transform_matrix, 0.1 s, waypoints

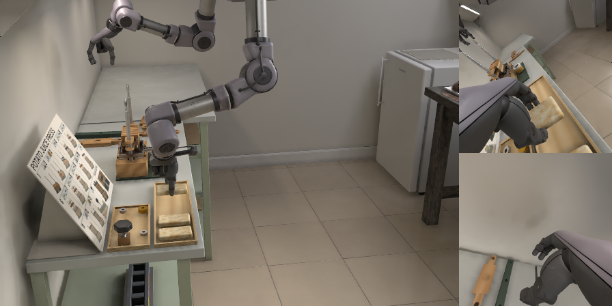R 459 -404 328, -1 0 -100, 87 -50 -1, 66, tips 15 6 124, 24 87 126, 5 87 126, -11 40 66, -27 37 59. L 309 300 82, 0 0 -100, 11 99 0, 43, tips 15 -18 124, 23 -75 125, 5 -75 125, -12 -43 55, -28 -40 51. Base. Camera 489 1710 757, -23 -90 -37, -97 25 -2
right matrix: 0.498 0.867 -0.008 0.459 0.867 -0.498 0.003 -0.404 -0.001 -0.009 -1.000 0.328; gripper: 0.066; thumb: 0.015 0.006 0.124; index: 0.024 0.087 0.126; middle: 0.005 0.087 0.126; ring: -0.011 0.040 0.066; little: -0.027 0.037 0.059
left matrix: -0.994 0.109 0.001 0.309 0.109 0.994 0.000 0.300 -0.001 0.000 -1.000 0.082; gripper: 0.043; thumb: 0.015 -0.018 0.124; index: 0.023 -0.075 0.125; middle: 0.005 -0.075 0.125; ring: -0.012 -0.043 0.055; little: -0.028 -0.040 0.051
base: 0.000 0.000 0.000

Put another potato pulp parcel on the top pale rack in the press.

right matrix: 0.498 0.867 -0.009 0.459 0.867 -0.498 0.001 -0.406 -0.004 -0.008 -1.000 0.328; thumb: 0.015 0.005 0.124; ring: -0.012 0.040 0.064
left matrix: -0.994 0.106 0.000 0.308 0.106 0.994 -0.001 0.297 0.000 -0.001 -1.000 0.081; gripper: 0.028; thumb: 0.017 -0.039 0.120; index: 0.022 -0.063 0.123; middle: 0.005 -0.064 0.122; little: -0.027 -0.039 0.051
base: -0.007 -0.009 -0.022
